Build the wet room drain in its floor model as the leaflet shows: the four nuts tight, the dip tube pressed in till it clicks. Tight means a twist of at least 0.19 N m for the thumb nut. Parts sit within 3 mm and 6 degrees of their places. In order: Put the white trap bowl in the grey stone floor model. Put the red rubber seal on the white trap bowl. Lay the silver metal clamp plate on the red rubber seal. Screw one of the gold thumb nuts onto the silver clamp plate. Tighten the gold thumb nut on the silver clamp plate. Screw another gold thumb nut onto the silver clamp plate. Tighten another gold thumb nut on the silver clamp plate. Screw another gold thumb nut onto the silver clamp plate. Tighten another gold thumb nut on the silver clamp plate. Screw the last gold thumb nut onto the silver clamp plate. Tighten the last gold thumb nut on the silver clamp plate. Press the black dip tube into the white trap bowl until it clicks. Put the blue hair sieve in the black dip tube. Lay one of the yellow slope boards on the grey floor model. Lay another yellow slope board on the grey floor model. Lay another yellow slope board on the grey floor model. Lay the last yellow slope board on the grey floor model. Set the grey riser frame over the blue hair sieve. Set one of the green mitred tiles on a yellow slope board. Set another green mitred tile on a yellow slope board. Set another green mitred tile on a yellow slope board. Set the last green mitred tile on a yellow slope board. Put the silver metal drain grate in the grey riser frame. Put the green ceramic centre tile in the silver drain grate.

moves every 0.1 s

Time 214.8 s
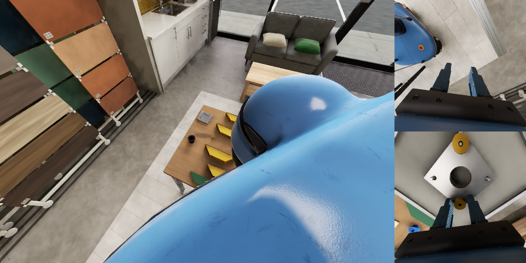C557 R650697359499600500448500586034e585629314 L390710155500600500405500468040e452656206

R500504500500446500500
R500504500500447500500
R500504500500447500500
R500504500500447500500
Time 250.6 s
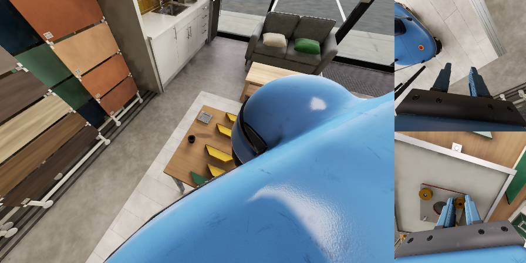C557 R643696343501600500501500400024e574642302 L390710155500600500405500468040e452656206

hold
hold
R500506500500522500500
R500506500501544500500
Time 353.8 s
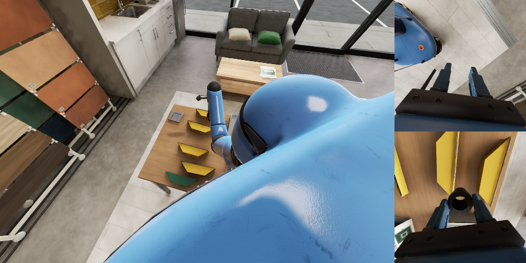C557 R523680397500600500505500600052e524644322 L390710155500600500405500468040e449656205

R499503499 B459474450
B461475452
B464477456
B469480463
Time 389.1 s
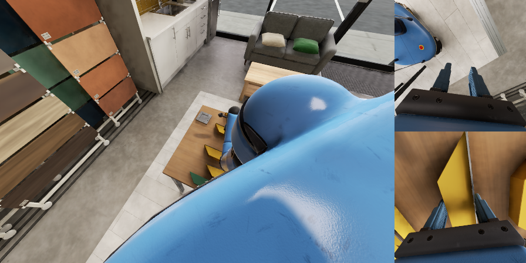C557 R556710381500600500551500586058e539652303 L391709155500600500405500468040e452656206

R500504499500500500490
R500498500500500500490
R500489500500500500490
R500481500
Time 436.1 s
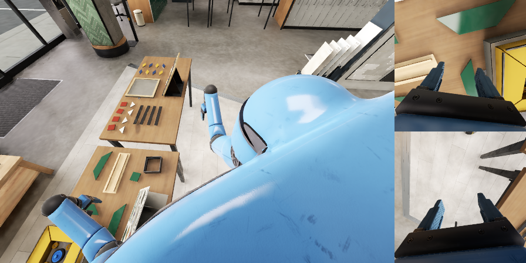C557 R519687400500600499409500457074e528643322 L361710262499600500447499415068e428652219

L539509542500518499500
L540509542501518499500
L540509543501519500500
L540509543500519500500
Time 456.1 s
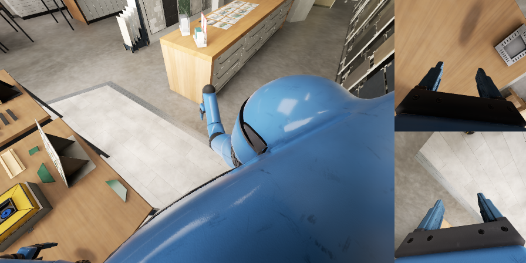C557 R517687403500600499410500457074e525642329 L329706213499600500492500400072e409645211

B487523474
B489518479
B492513485
B496508491
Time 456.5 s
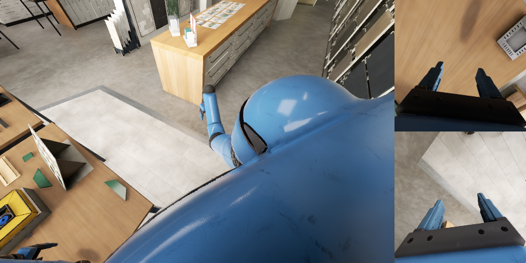C556 R516687404500600500409499457074e522642330 L328705214499600501492500400072e405645213

hold
hold
hold
hold
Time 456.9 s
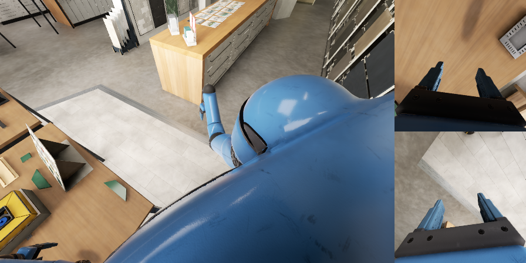C557 R516687403500600499410500457074e524642327 L328705213499600500492500400072e406645211

hold
hold
hold
hold
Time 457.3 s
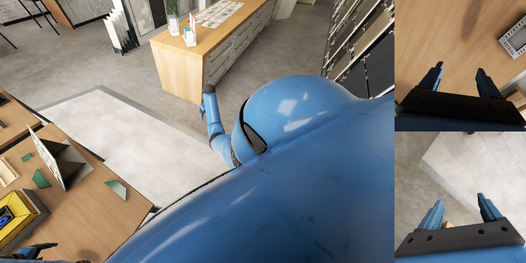C556 R516687404500600499409500457074e523642329 L328705213499600500492500400072e406645212

hold
hold
L505504512500502500500
L510508523500504500500
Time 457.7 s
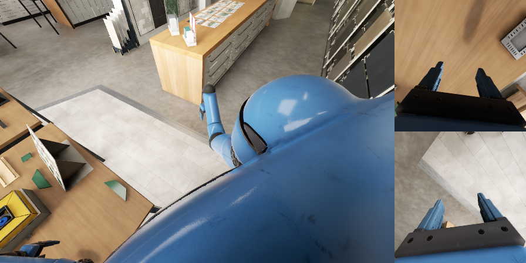C556 R516687403500600499410500457074e523642328 L330706217499600500490500401072e407646212

L515512535500506500500
R499502502 L518515544500507500500
L520517548500508500500
L522517549500508500500
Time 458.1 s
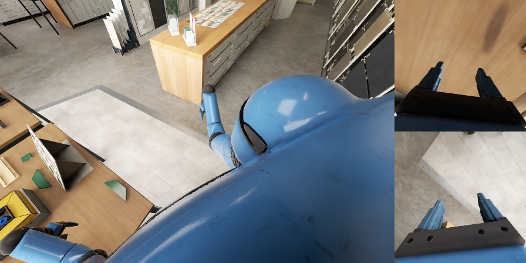C557 R516687403500600499409500457074e523642328 L339712235499600500479500402072e413648217

L522517549500508500500
L521517549500508499500
L521516548500508499500
L520516548500508500500
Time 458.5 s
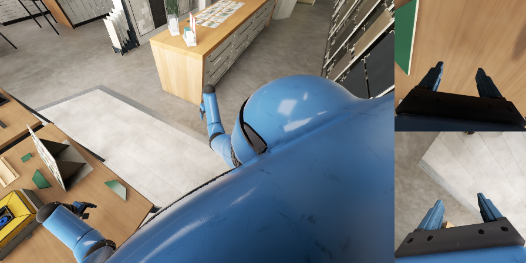C556 R516687403500600499409500457074e523642328 L349718257499600499467499406072e417649224

L521517549501508500500
L520517550501508500500
L520517549500508500500
L520516548500508499500
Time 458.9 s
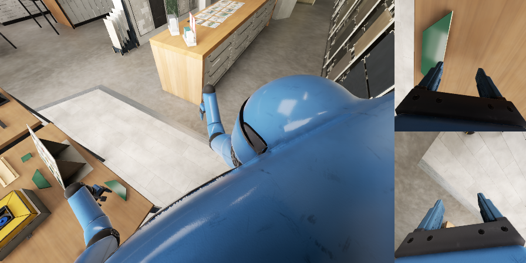C557 R516687403500600499410500457074e523642328 L359725278499600499455499411072e418647232

L517515542501507499500
L513512534501505500500
L509509524500504500500
L505507516
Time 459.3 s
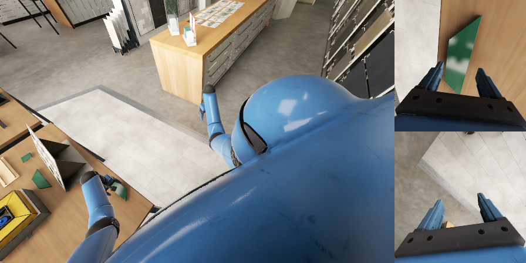C557 R516687403500600499410500457074e523642328 L365728291499600499448499414072e416644240

L501505509501501500500
hold
hold
hold
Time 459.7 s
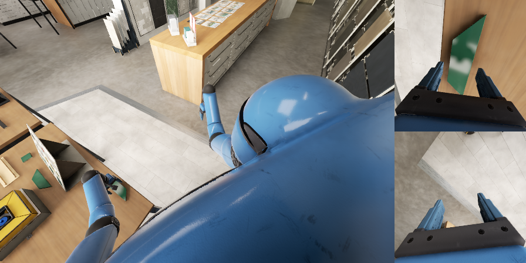C556 R516687403500600499409500457074e523642328 L366729292499600500448500415072e416644241

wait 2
L497503502
L496503503
hold
L497503503
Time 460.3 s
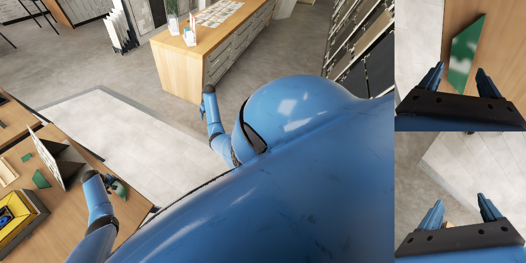C556 R516687403500600499410500457074e523642328 L365729292499600500448500415072e416643242

hold
hold
L499511501
L500519501
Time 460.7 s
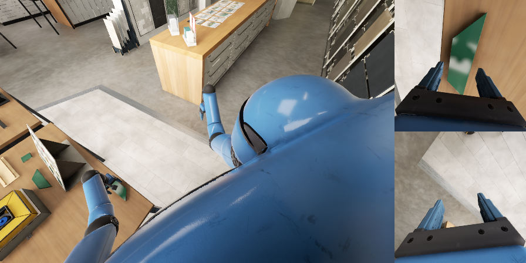C556 R516687403500600499410500457074e523642328 L365730292499600500448500415072e415643242

L500519501499500499500
L498514502
L497510503
hold
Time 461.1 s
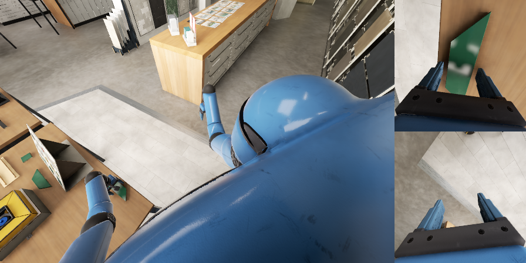C557 R516687403500600499410500457074e524642328 L366735292500600499448500415072e413641245

L498504502
L498504502500500500460
L498504502500500500460
L498504502500500500460
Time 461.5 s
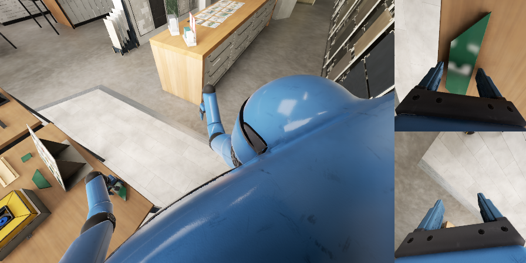C556 R516687403500600499409500457074e523642328 L366735292500600500448500415072e413641244

hold
hold
L497504503500500500460
L497504503500500500490
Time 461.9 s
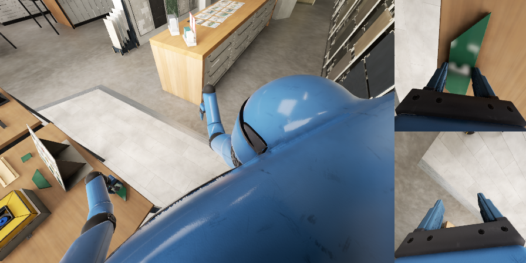C556 R516687403500600499410500457074e523642328 L366735292500600500448500415054e413641244

L497504503500500500490
L497502503500500500490
L498492502
L499482502
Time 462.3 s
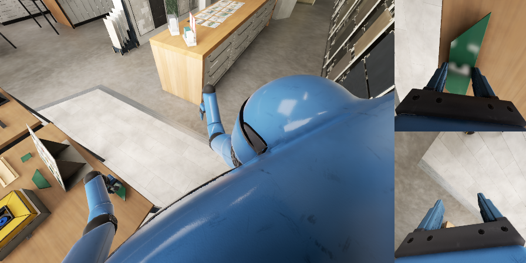C557 R516687403500600499410500457074e524642328 L366731292500600500448500415054e415642243

L499481502
L499487501
L499495501
hold
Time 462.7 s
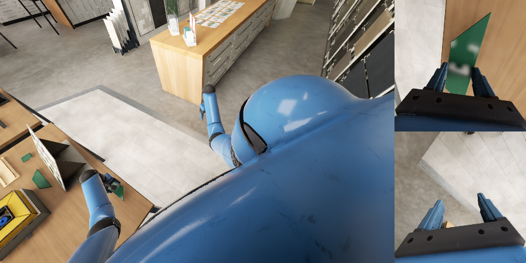C556 R516687403500600499409500457074e523642328 L366726292500600500448500415054e417645240

hold
hold
hold
L510498499500503500500
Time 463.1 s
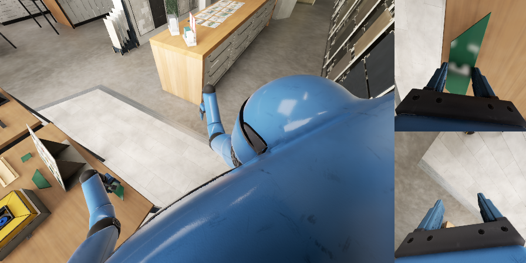C557 R516687403500600499410500457074e524642328 L366726292500600500448500415054e417644240

L523492496500506500500
L537488493500509500500
L546484491500511500500
L551483490500511499500
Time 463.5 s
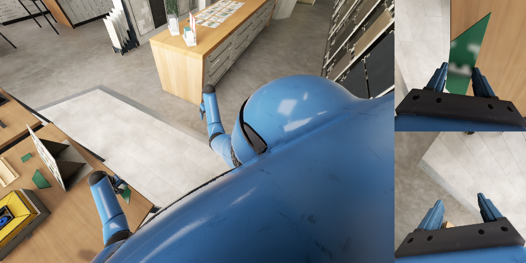C557 R516687403500600499409500457074e524642328 L382720288499600500437500422054e431651230

L552482490500511499500
L553482490499512499500
L552481490499512499500
L552481490500512499500
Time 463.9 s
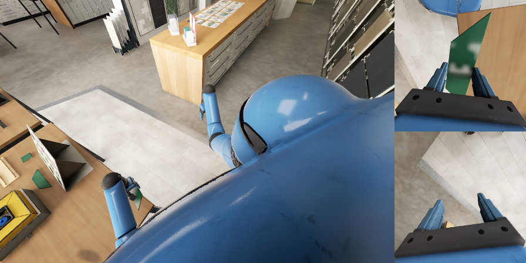C557 R516687403500600499409500457074e523642328 L408709283499600500423499436054e444655217

L550483490500512499500
L544485491500510499500
L536488493500508499500
L525492495500506499500
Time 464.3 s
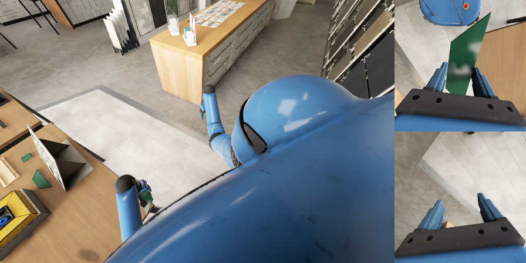C556 R516687403500600499409500457074e523642328 L426702279500600500415500448054e449656207

L515496497499504499500
L507499500
hold
L499501501500500500500
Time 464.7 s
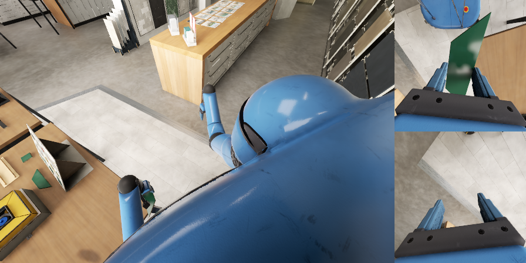C557 R516687403500600499410500457074e524642328 L429701278500600500413500450054e449656205

L499501501
hold
hold
hold
L500501501
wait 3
B499501500
B498504499
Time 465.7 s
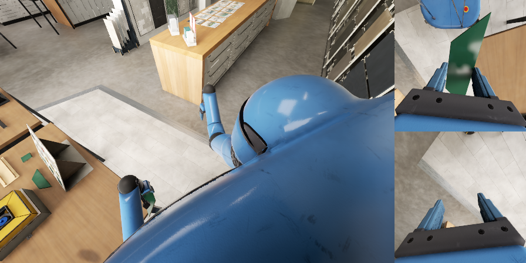C557 R516687403500600499410500457074e523642328 L430701278500600500413500450054e449656205

B497508498
L499501500 B495512498
B493516498
B492520497
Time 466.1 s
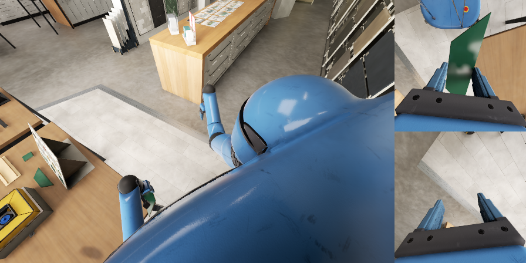C557 R516687403500600499409499457074e523642327 L430701278500600500413500450054e449655204

B491524495
B489527495
B487531495
B486534494
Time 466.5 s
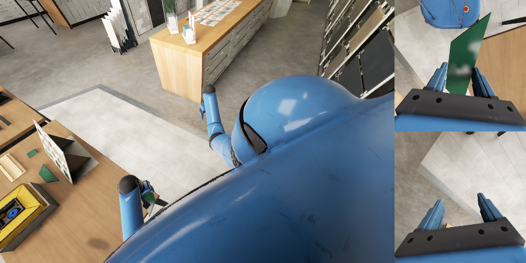C557 R516687403500600499410499457074e523642326 L430701278500600500413500450054e448655203

B485537493
B484539492
B483542492
B482545492
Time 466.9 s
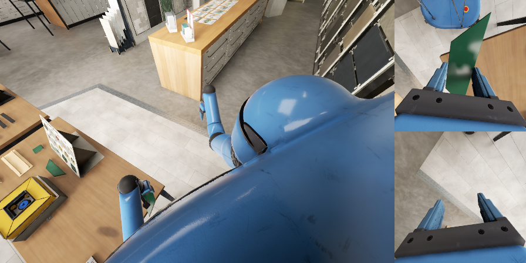C557 R516687403500600499409500457074e522642325 L430701278500600500413500450054e448656202

B481547492
B480549491
B480550491
B480551491
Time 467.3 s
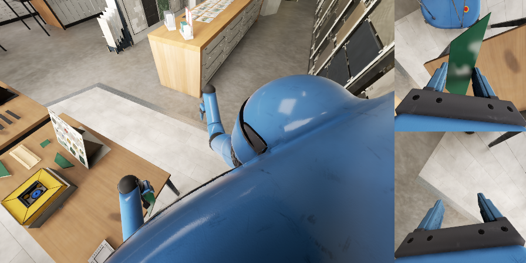C557 R516687403500600499410499457074e523642328 L430701278500600500413500450054e449655205

B479551490
B479552490
B479551491
B479551491
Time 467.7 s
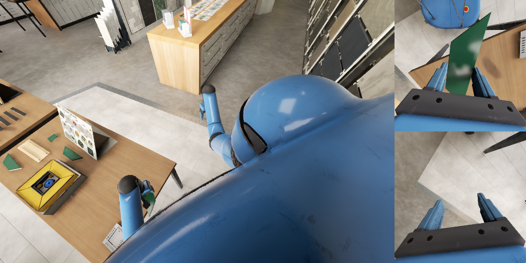C556 R516687403500600499410500457074e523642328 L430701278500600500413500450054e449656205

B479551490
B480551491
B480549491
B481547491
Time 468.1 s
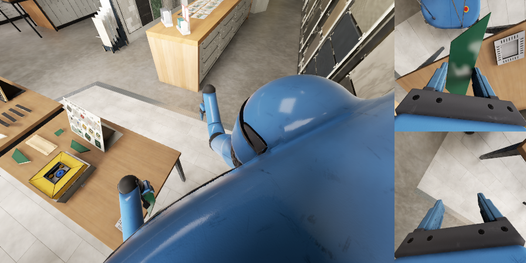C556 R516687403500600499409500457074e524642328 L430701278500600500413500450054e450656205

B481546492
B482544492
B483541492
B485538493
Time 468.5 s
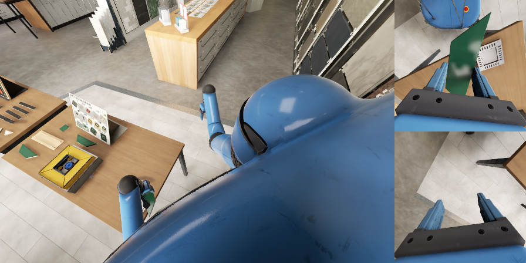C556 R516687403500600499409500457074e524642328 L430701278500600500413500450054e450656205

B486535494
B487532494
B488529495
B490525496
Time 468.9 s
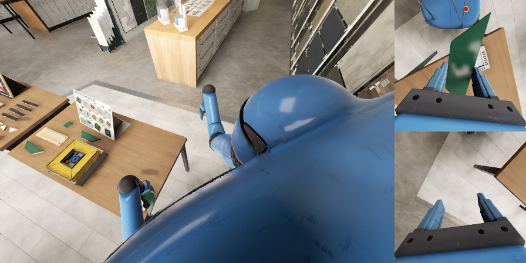C556 R516687403500600499410500457074e523642327 L430701278500600500413500450054e449656204

B491522496
B492518496
B494514497
B496509498
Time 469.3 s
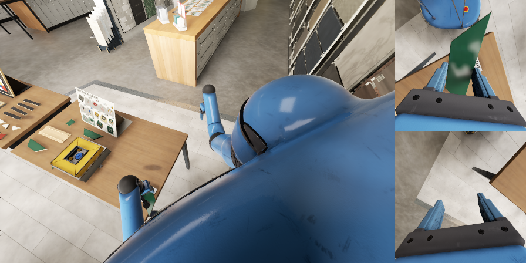C556 R516687404500600499410500457074e523642328 L430701278500600500413500450054e449656205

B498506499
B499504498
B498510490
B496521479
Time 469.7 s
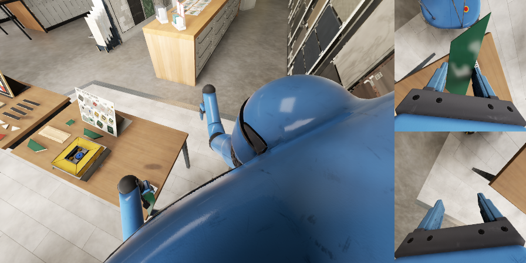C557 R516687403500600499410499457074e523642327 L429701278500600500413500450054e449655204

B494529471
B494529471
B495522479
B499510490
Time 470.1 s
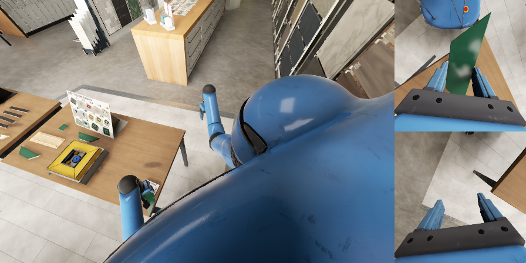C556 R517686404500600500410500457074e525642329 L431701279500600500413501450054e451656206

B502503496
B503502497
B502503496
B501503496
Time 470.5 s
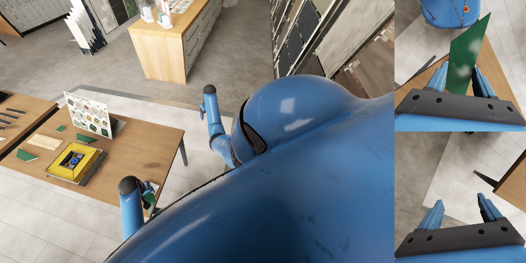C557 R517688401500600499409499458074e524643323 L430701275500600499413499450054e450655200

B500505497
B499506496
B497506495
B497506494
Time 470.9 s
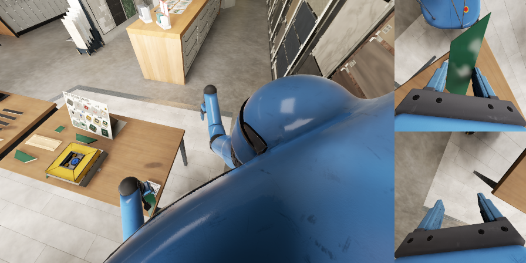C557 R519687401500600499410500457074e528643324 L433702276500600500413500450054e454656201

B498506493
B498506492
B498507492
B498509492
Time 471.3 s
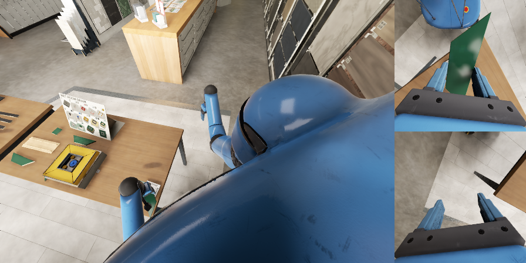C557 R519688399500600499409499457074e527643321 L433701274500600500413500450054e453655198

B497509491
B497509491
B497509491
B497510490
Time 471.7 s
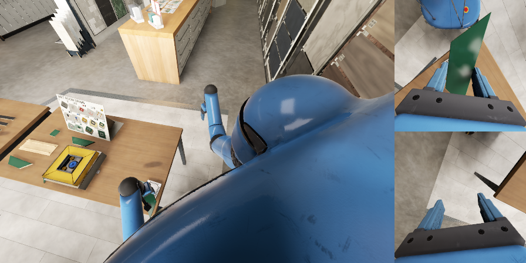C557 R520687400500600499409500457074e528643322 L433701275500600500413500450054e454655199

B497510490
B497510490
B497510490
B498510490
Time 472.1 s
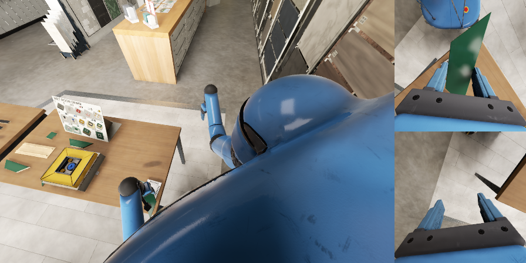C557 R519687400500600499409500457074e528643321 L433701274500600500413500450054e453655198

B498510490
B498510490
B498509490
B498509491
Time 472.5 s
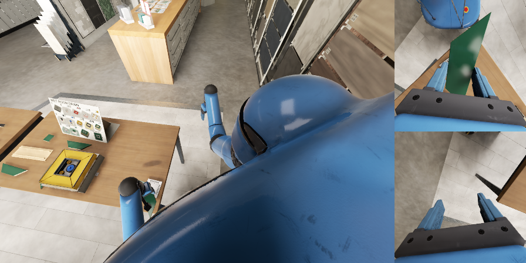C557 R520687400500600499409500457074e528643322 L433701274500600500413500450054e454655198

B498508492
B498508492
B499507492
B499507493
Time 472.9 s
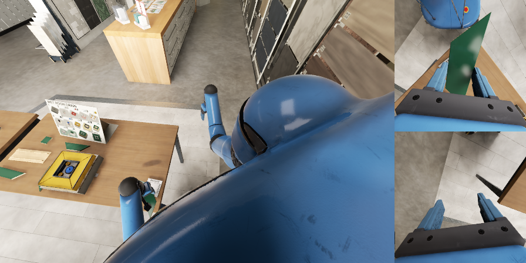C557 R520687400500600499409500457074e528643322 L433701274500600500413500450054e454655198

R500504500 B499506494
B498506495
B499504496
B499503496
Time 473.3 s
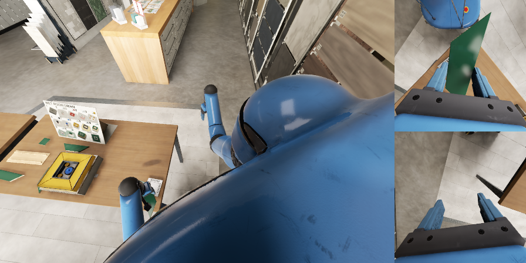C557 R520687400500600499409500457074e528643322 L433701274500600500413500450054e454655198

B499503497
hold
B500501499
hold
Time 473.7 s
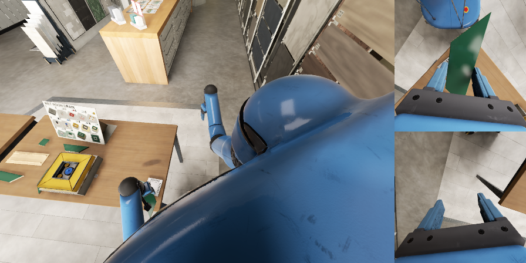C557 R519687400500600499409500457074e528643322 L433701274500600500413500450054e454655198

hold
hold
hold
R500501500 L500500500
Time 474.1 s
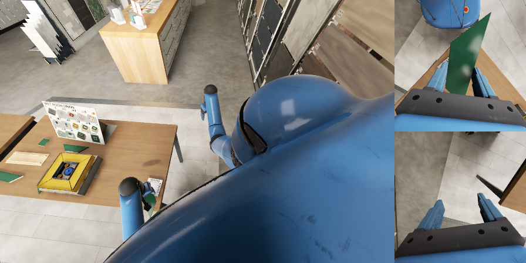C557 R519687400500600499409500457074e528643322 L433701274500600500413500450054e454655198

hold
hold
hold
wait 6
R500501500 L500500500
